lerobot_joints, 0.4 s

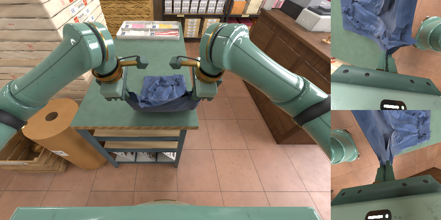R joints 69 28 -57 118 116 -141 38, 440 -97 1112, 29 8 -95, 96 0 29, 4. L joints 66 33 -54 121 117 -141 36, 438 128 1114, 29 -8 -95, -96 0 -29, 4. Torso joints 412. Base. Head 0 52. Camera 118 0 1442, 62 0 -79, 0 -100 0
{"right_j1.pos": 68.6, "right_j2.pos": 27.6, "right_j3.pos": -57.4, "right_j4.pos": 118.3, "right_j5.pos": 115.5, "right_j6.pos": -140.6, "right_j7.pos": 38.5, "right_grip.pos": 3, "left_j1.pos": 66.5, "left_j2.pos": 32.6, "left_j3.pos": -53.8, "left_j4.pos": 121.1, "left_j5.pos": 117.1, "left_j6.pos": -140.7, "left_j7.pos": 35.5, "left_grip.pos": 3, "t1.pos": 412.0, "forward.pos": 0.0, "left.pos": 0.0, "turn_left.pos": 0.0, "pan.pos": 0.0, "tilt.pos": 51.9}

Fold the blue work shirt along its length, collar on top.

{"right_j1.pos": 73.2, "right_j2.pos": 27.8, "right_j3.pos": -58.3, "right_j4.pos": 115.8, "right_j5.pos": 121.8, "right_j6.pos": -140.0, "right_j7.pos": 39.0, "right_grip.pos": 0, "left_j1.pos": 71.7, "left_j2.pos": 32.7, "left_j3.pos": -55.5, "left_j4.pos": 118.1, "left_j5.pos": 123.7, "left_j6.pos": -140.3, "left_j7.pos": 36.2, "left_grip.pos": 2, "t1.pos": 412.0, "forward.pos": 0.0, "left.pos": 0.1, "turn_left.pos": 0.0, "pan.pos": 0.1, "tilt.pos": 51.9}
